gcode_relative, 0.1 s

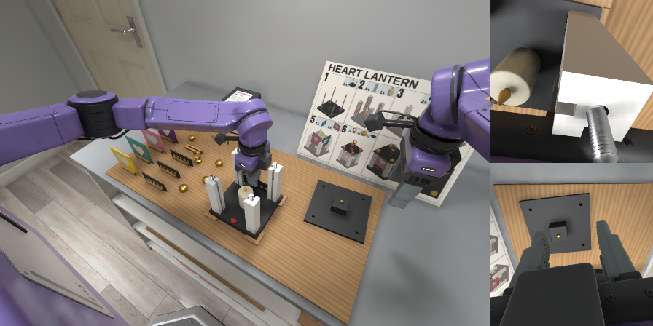R 567 -346 191, 0 0 -100, -98 -19 0, 55. L 526 -33 62, 0 0 -100, 100 1 0, 3. Base. Camera 173 -265 580, 55 41 -73, 55 -83 -5

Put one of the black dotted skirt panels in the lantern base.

T2 G91 G1 X0.6 Y0.2 Z-1.3 A0.0 B0.0 C0.0 S0.0
